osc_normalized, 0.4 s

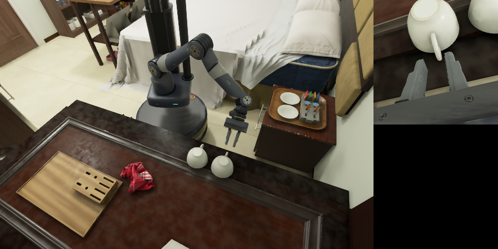R 521 412 185, 76 -29 -58, -36 -93 0, 28. Base. Camera 1096 300 996, -65 -11 -75, -8 99 -8

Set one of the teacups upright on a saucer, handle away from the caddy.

[-0.001, 0.003, -0.019, -0.026, -0.076, 0.000, 0.49, 0.000, 0.000, 0.000]
